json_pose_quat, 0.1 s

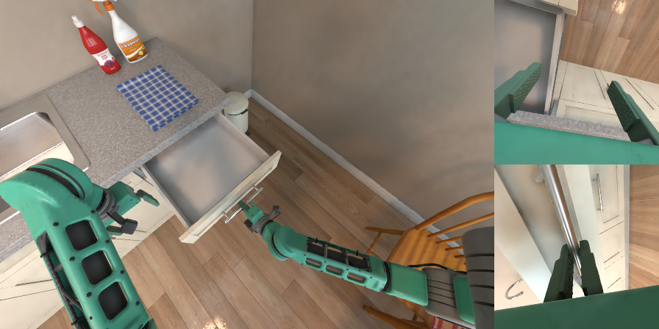R 389 -138 35, 85 0 -52, -52 0 -85, 12. L 517 123 244, 0 0 -100, 0 100 0, 104. Base. Head -43 65. Camera 245 -42 759, 31 -29 -90, -68 -73 0
{"right": {"position": [0.389, -0.138, 0.035], "rotation": [0.345, -0.617, 0.617, -0.347], "gripper": 0.012}, "left": {"position": [0.517, 0.123, 0.244], "rotation": [0.001, 0.000, -1.000, 0.000], "gripper": 0.104}, "base": [0.000, 0.000, 0.000], "head": [-0.754, 1.127]}

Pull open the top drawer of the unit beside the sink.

{"right": {"position": [0.343, -0.137, 0.035], "rotation": [0.346, -0.619, 0.615, -0.344], "gripper": 0.000}, "left": {"rotation": [0.000, 0.000, -1.000, 0.000]}}
